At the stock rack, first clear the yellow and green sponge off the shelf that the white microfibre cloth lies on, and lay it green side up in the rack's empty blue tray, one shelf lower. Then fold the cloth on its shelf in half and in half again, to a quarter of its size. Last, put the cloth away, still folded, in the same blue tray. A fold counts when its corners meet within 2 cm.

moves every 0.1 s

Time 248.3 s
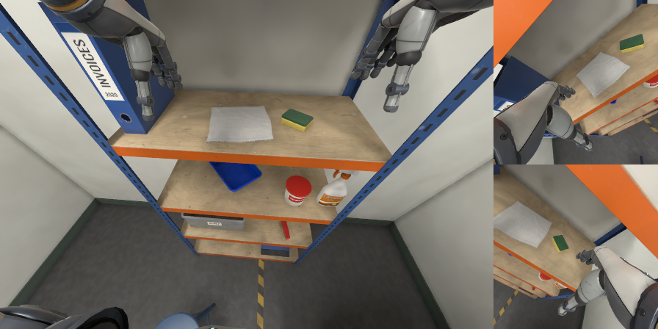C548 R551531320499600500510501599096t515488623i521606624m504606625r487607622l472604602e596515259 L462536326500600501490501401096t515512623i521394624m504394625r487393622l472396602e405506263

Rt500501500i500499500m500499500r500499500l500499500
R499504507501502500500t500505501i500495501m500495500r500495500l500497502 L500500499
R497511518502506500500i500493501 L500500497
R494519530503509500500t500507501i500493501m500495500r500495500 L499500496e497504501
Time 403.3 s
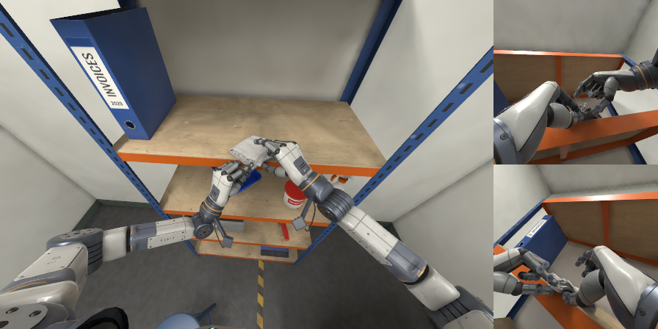C548 R510585335437539567473408528041t515509624i515585626m506544575r490540566l478539559e591597248 L500595332574495567508600499000t515461626i516447626m506457572r490460564l479460558e413593276

Lm500500497r500500497
Lm500500497r500500497l501500498
Lm500500497r500500497l501499498
Lm500500497r500500497l500499498
Lm500500497l500500498
Lm500500497r500499498l500500498
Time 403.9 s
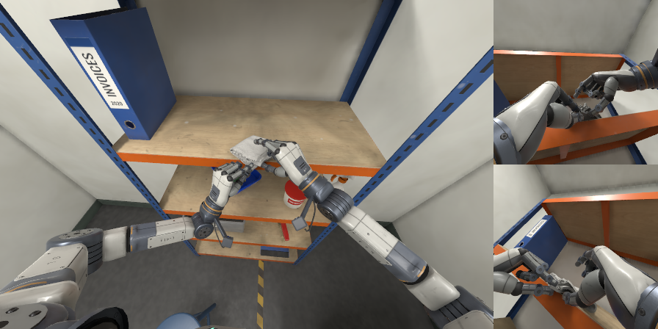C548 R510585335437539567473408528041t515509624i515585626m506544575r490540566l478539559e591597248 L500595332574495567508600499000t515461626i516447626m506456566r490460559l479460554e413593276

Lm500500497r500499498l500499498
Lm500499498
Lr499499499l500499499
Lm500499499l500499499
Lr500499499
L500501500r500498499
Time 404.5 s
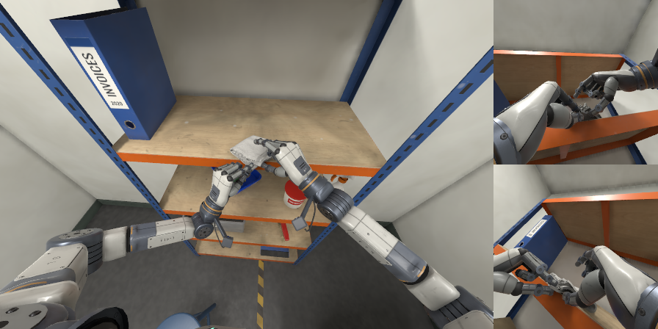C548 R510585335437539567473408528041t515509624i515585626m506544575r490540566l478539559e591597248 L500595332574495567508600499000t515461626i516447626m506455563r490459556l478458551e413593276

L500504501
L500506502
L501506502
L501506501
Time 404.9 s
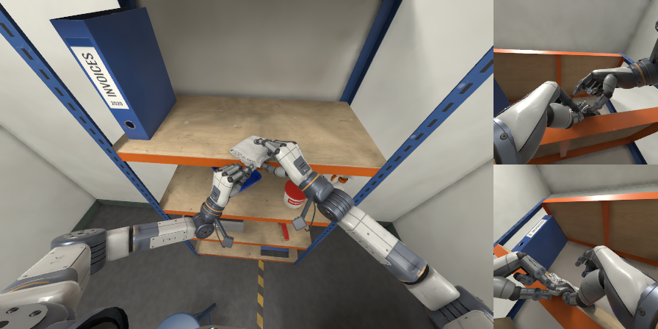C548 R510585335437539567473408528041t515509624i515585626m506544575r490540566l478539559e591597248 L500597332574495567508600499000t515461626i516447626m506455563r490457556l478458551e414594276

L500507501
L500505501
hold
hold
hold
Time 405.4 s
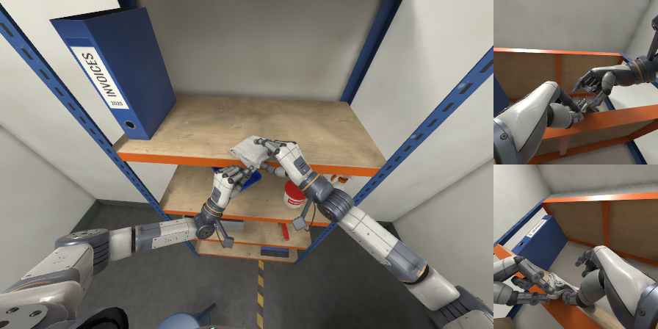C548 R510585335437539567473408528041t515509624i515585626m506544575r490540566l478539559e591597248 L500599333574495567508600499000t515461626i516447626m506455563r490457556l478458551e415595276

R501501498
R501501496
R501500496
R500500496
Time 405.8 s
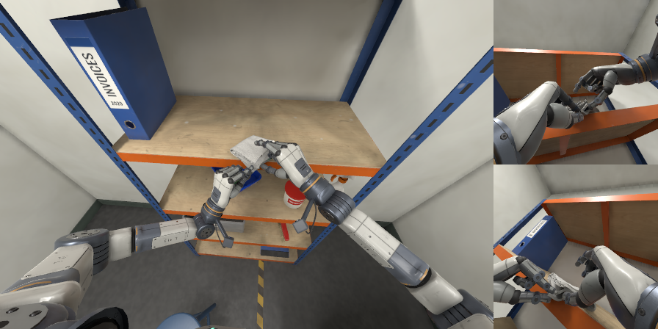C548 R510585334437539567473408528041t515509624i515585626m506544575r490540566l478539559e591597246 L500599333574495567508600499000t515461626i516447626m506455563r490457556l478458551e415595276

hold
hold
R500500500
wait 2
R499500501
R498501502
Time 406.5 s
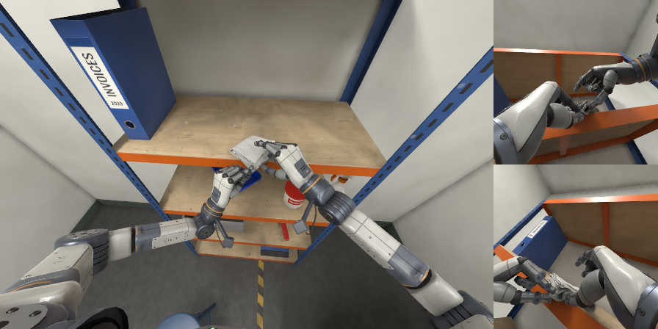C548 R510585333437539567473408528041t515509624i515585626m506544575r490540566l478539559e591597246 L500599333574495567508600499000t515461626i516447626m506455563r490457556l478458551e415595276

R497501503
R497501503
R497500503
R497500504
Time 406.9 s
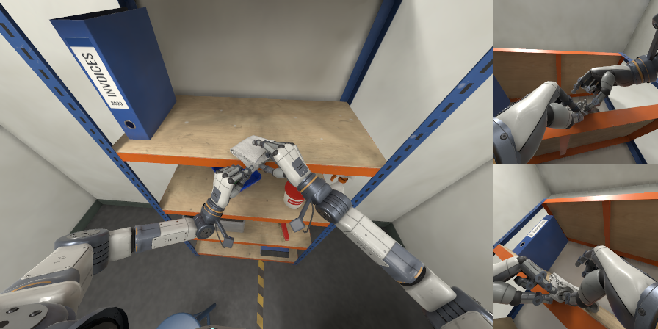C548 R509585335437539567473408528041t515509624i515585626m506544575r490540566l478539559e590598247 L500599333574495567508600499000t515461626i516447626m506455563r490457556l478458551e415595276

R497499504
R498497503
R498496503
R498495503
